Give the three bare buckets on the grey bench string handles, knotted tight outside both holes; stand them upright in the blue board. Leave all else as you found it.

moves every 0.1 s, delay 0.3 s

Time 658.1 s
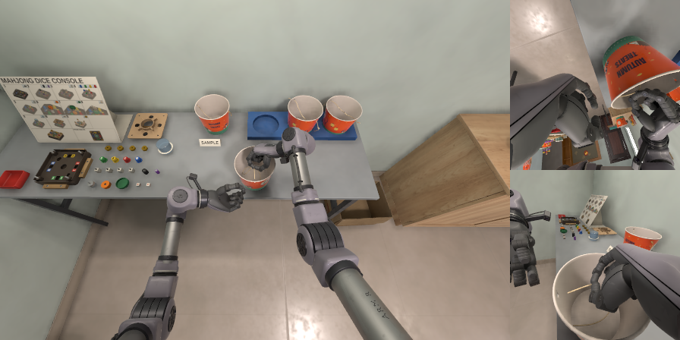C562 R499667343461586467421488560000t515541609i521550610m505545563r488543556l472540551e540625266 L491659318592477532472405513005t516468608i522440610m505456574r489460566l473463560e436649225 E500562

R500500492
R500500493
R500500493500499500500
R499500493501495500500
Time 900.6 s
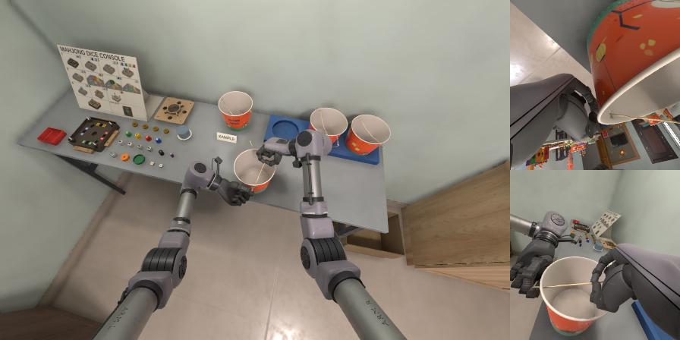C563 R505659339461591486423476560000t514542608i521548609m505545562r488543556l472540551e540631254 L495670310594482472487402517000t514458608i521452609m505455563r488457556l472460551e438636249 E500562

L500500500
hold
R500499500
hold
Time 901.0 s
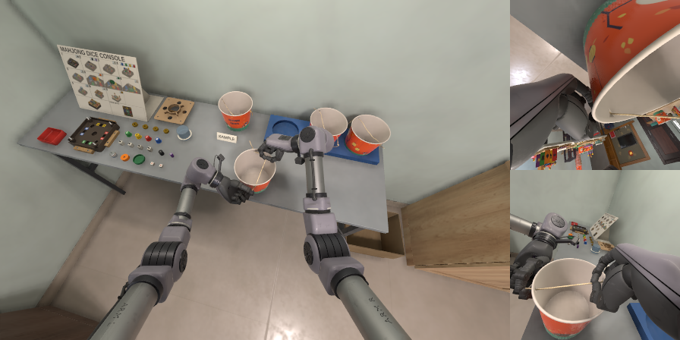C563 R506658341460591487424475559000t514542608i521548609m505545562r488543556l472540551e541630255 L495670310593483468488402516000t514458608i521452609m505455563r488457556l472460551e438635251 E500562

hold
R500500501 L499501499
R501499502 L499501498
R501499503 L499501497
R501499502 L499501497
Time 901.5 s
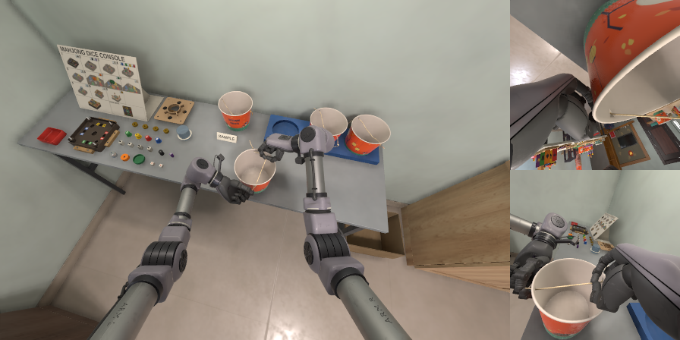C563 R506657341460591487424475559000t514542608i521548609m505545562r488543556l472540551e541630255 L495670310593483468488402516000t514458608i521452609m505455563r488457556l472460551e438635251 E500562

R501499502 L498502497
hold
R501499501
L500500499
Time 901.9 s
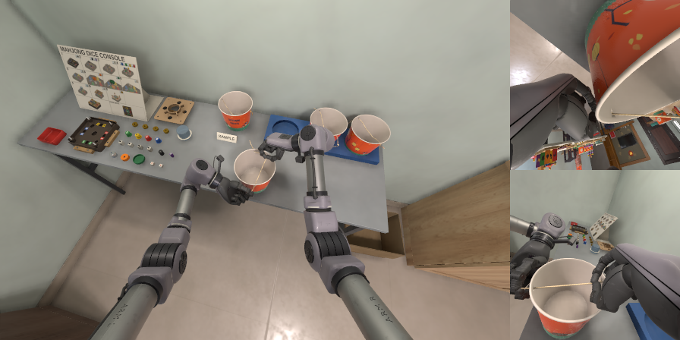C563 R506657342460591487424475559000t514542608i521548609m505545562r488543556l472540551e541629256 L495670309593483468488402516000t514458608i521452609m505455563r488457556l472460551e438636250 E500562

hold
hold
hold
L500501499
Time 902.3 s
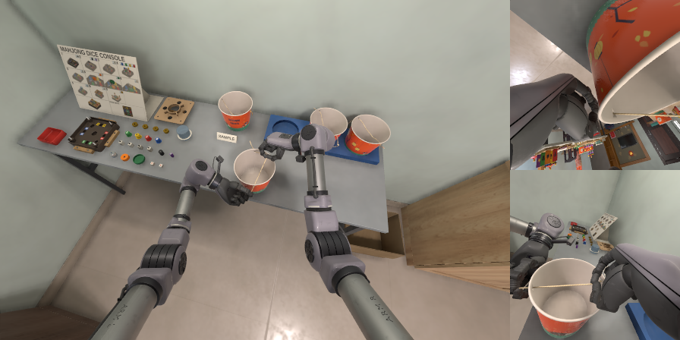C563 R507657342460591487424475559000t514542608i521548609m505545562r488543556l472540551e541629257 L494671309593483468488402516000t514458608i521452609m505455563r488457556l472460551e437637249 E500562

hold
L499501498
L499501498
L499501498
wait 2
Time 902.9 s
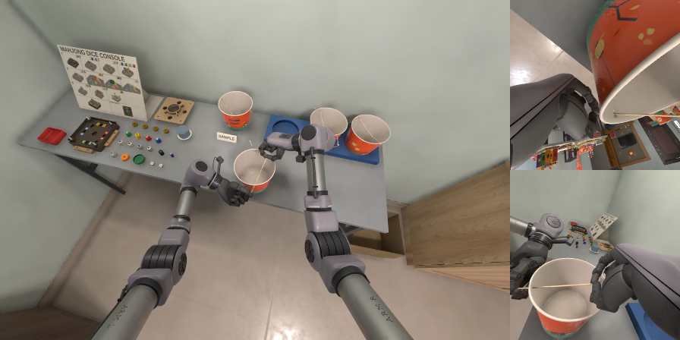C563 R507657342460591487424475559000t514542608i521548609m505545562r488543556l472540551e541629257 L494671308593483468488402516000t514458608i521452609m505455563r488457556l472460551e437637249 E500562

hold
Lt503493496i499506495m500500501r500501501
Lt503499499i500499498m500501505r500502504l500501503
Lt502506500i501491500m500500506r500503509l500500506
Lt502509501i501489501m500502508r500501507l501502508
Li501490501m500500507r500501506
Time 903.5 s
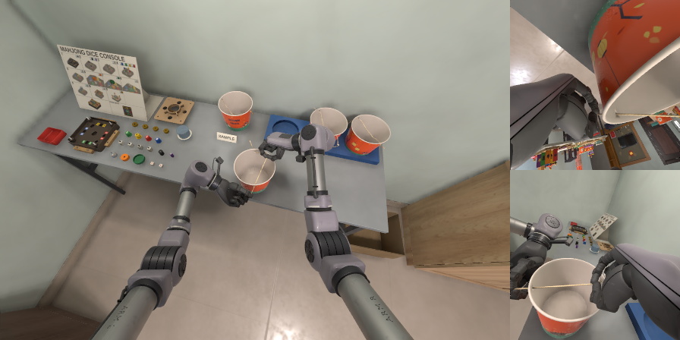C563 R507657342460591487424475559000t514542608i521548609m505545562r488543556l472540551e541629257 L494671308593483468488402516000t513458608i521452609m505455563r488457556l472460551e437637248 E500562

Li500495501
Li500499500
Lm500500501r500500501
hold
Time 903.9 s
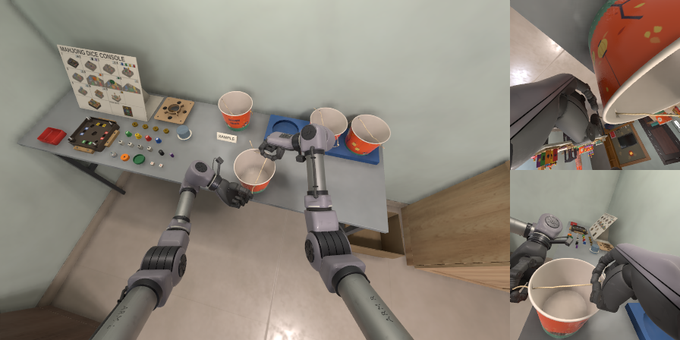C563 R507657342460591487424475559000t514542608i521548609m505545562r488543556l472540551e541629257 L494671308593483468488402516002t515466608i522441609m505457573r489460565l473462559e437637248 E500562

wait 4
R499500499 L500499501
R499501498 L501498503
R499502497 L502497504
R499501498 L503497504
R499501498 L502498503
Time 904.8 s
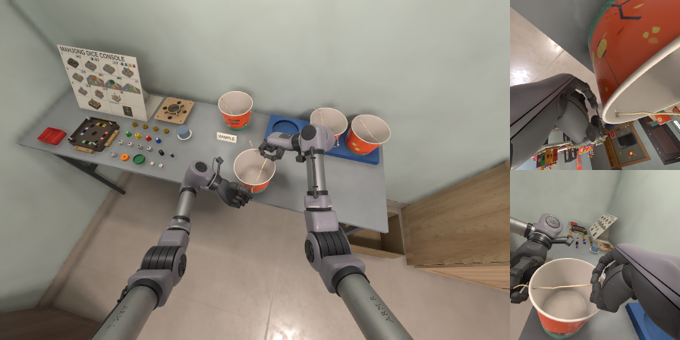C563 R506657342460591487424475559000t514542608i521548609m505545562r488543556l472540551e541629257 L494671308593483468488402516003t515467609i522441609m505456574r489460566l473462559e437637248 E500562

L501499502
hold
hold
L498499501t500501500i500499500
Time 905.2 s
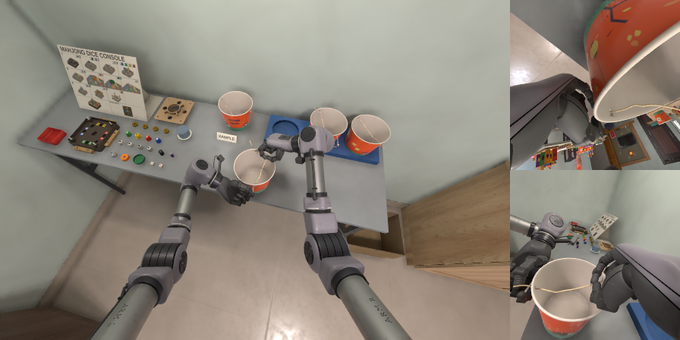C563 R506658341460591487424475559000t514542608i521548609m505545562r488543556l472540551e541630255 L495670310593483468488402516003t515467609i522441609m505456574r489460566l473462559e438636250 E500562

L495499501
L494499502
L495499502
R500500500
hold
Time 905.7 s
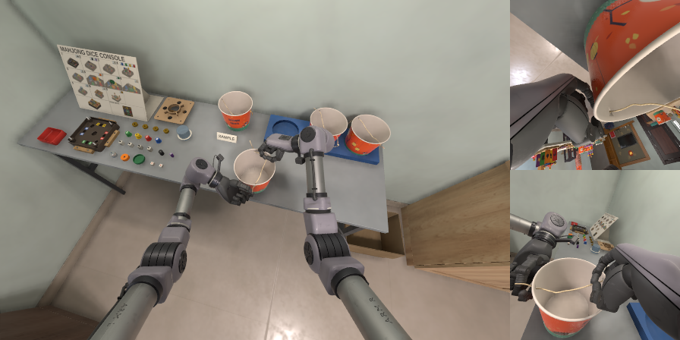C563 R506657341460591487424475559000t514542608i521548609m505545562r488543556l472540551e541630255 L494670310593483468488402516004t515467609i522440609m505456574r489460566l473462559e437636251 E500562

hold
L499499500
L499498501
L499496502
L499494502
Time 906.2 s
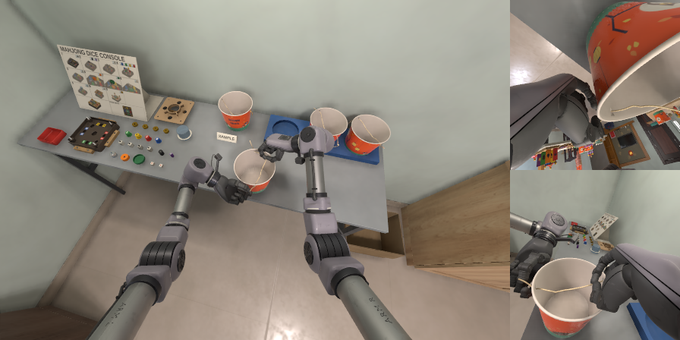C563 R506658341460591487424475559000t514542608i521548609m505545562r488543556l472540551e541630255 L493669310593483468488402516004t515468609i522440609m505456574r489460566l473462559e437635251 E500562

L501494502
L502495501
L503496500
L503498499
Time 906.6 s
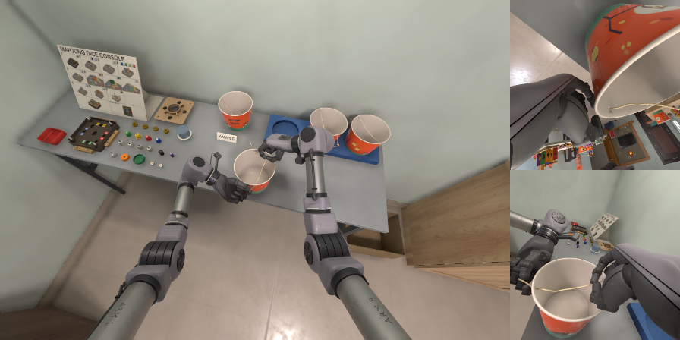C563 R506658341460591487424475559000t514542608i521548609m505545562r488543556l472540551e541630255 L493667311593483468488402516005t515468609i522440609m505456574r489460566l473462559e437635251 E500562

hold
hold
hold
L501501500
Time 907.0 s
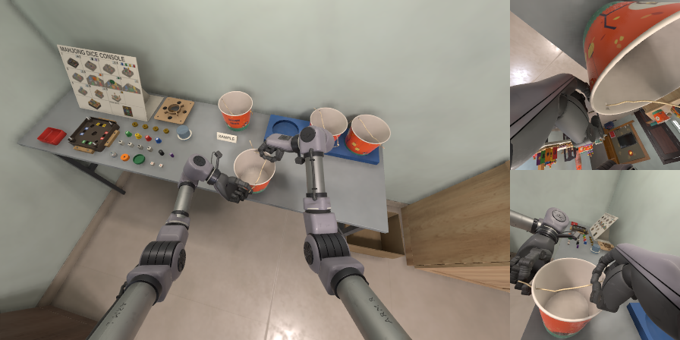C563 R506658341460591487424475559000t514542608i521548609m505545562r488543556l472540551e541630255 L494666311593483468488402516005t515468609i522440609m505456574r489460566l473462559e437635251 E500562

L502502500
hold
hold
hold
Lt500496500i499503500
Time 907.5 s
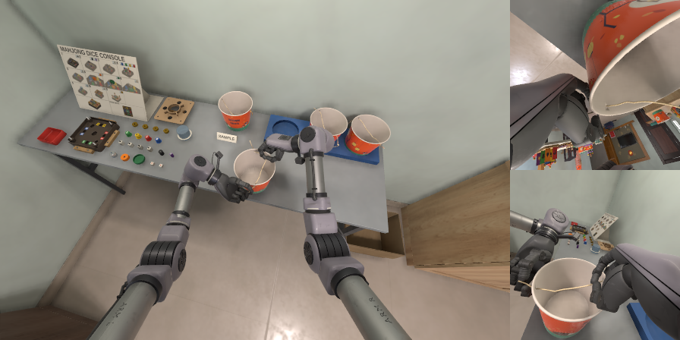C563 R506658341460591487424475559000t514542608i521548609m505545562r488543556l472540551e541630255 L494667311593483468488402516005t515468609i522440609m505456574r489460566l473462559e437635251 E500562

Lt500494500i499505500
hold
Lt500496500i499505500
Lt500497500i499505500
Lt500497500i499505500
Lt500496500i499505500
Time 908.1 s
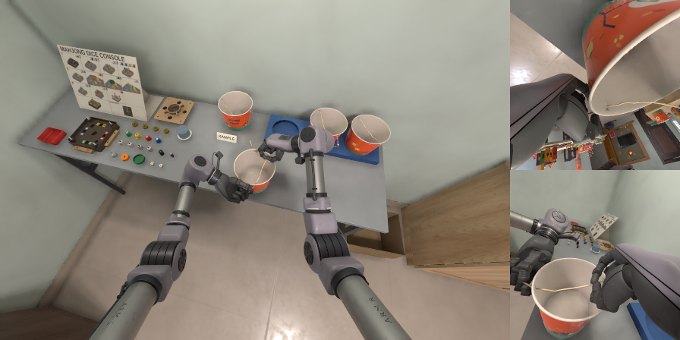C563 R506658341460591487424475559000t514542608i521548609m505545562r488543556l472540551e541630255 L494667311593483468488402516000t515462609i522444609m505456574r489460566l473462559e437635251 E500562

Lt500496500i499505499
Lt500495499i499505498
Lt500494499
Lt500498499i500501499
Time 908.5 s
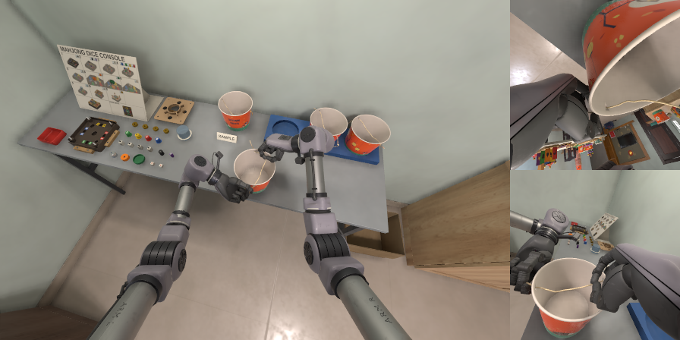C563 R506658341460591487424475559000t514542608i521548609m505545562r488543556l472540551e541630255 L494667311593483468488402516000t515460609i521449610m505456574r489460566l473462559e437635251 E500562

Lt501495497i500504497m500500499r500500499
Lt502492495i500508494m500500497r500500497l500500498
Lt502490494i499510493
Lm500500497r500500497l500500497
Lm500500497r500500497
Lm500500497l500500498
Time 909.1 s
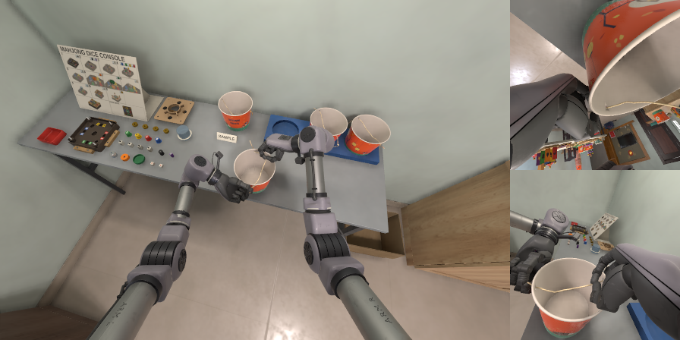C563 R506658341460591487424475559000t514542608i521548609m505545562r488543556l472540551e541630255 L494667311593483468488402516000t515458609i521450610m505456572r489460564l473462558e437635251 E500562

Lm500500497r500500497l500500498
Lm500500497r500499497l500500498
Lm500500497l500500498
Lm500500497r500499497l500499498
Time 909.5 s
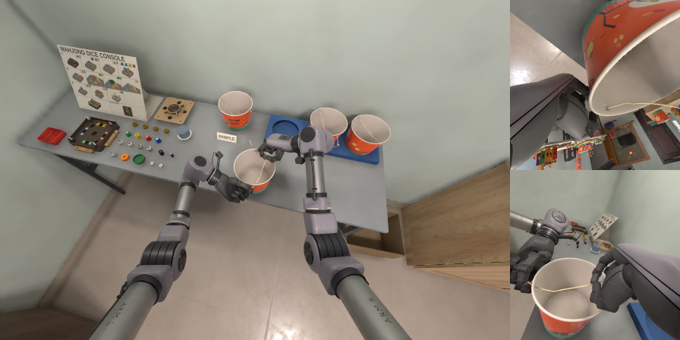C563 R506658341460591487424475559000t514542608i521548609m505545562r488543556l472540551e541630255 L494667311593483468488402516000t514457608i521451609m505456569r489460561l473462556e437635251 E500562

L500501500m500500497l500499498
Lr500499498l500499498
L500502499m500499498
L501503499r500499499l500499499
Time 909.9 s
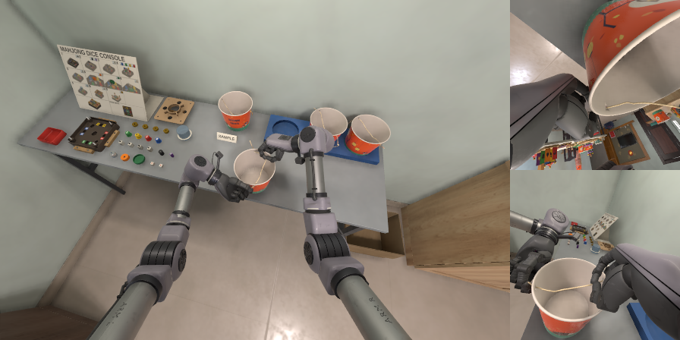C563 R506658341460591487424475559000t514542608i521548609m505545562r488543556l472540551e541630255 L494667311593483468488402516000t514457608i521451609m505456565r488459557l473462553e437635251 E500562

L501505498
L501505498l500499499
L501505498
L501504499
